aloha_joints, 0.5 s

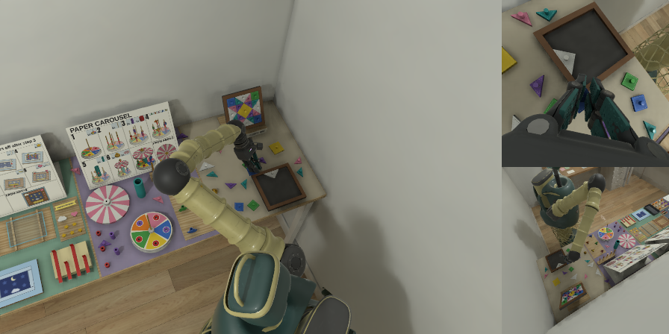R joints 127 -10 -64 120 28 -60 102, 380 -589 890, -50 -1 -87, -3 100 1, 10. Torso joints 480. Base. Camera 63 311 2452, 18 -49 -85, -87 -49 10
[2.222, -0.166, -1.115, 2.097, 0.493, -1.052, 1.782, 0.09, 0.480, 0.000, 0.000, 0.000]

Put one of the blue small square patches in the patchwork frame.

[2.227, -0.128, -1.123, 2.194, 0.502, -0.925, 1.696, 0.00, 0.479, 0.000, 0.000, 0.000]
